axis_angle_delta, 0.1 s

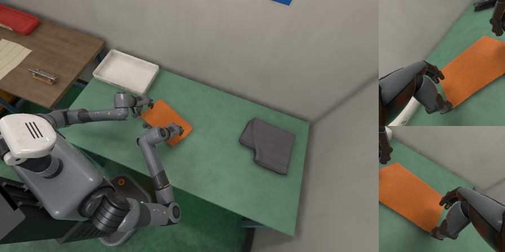R 509 -86 105, 1 1 -100, 100 -7 1, 61, tips 17 8 124, 27 85 124, 6 86 125, -16 86 121. L 523 133 104, 0 1 -100, -100 7 0, 61, tips 17 -8 123, 27 -86 125, 6 -85 125, -16 -86 121. Base. Camera 178 -403 1162, 38 24 -90, 65 -75 8

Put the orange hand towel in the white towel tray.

right position: 0.2 0.0 -0.3; gripper: 6.6; thumb: 0.0 -0.2 0.0; index: 0.0 0.2 0.0; middle: 0.0 0.2 0.0; ring: 0.0 0.2 0.0
left position: 0.2 0.0 -0.3; gripper: 6.6; thumb: 0.0 0.3 0.0; index: 0.0 -0.3 0.0; middle: 0.0 -0.3 0.0; ring: 0.0 -0.3 0.0
base: 0.0 0.0 0.0
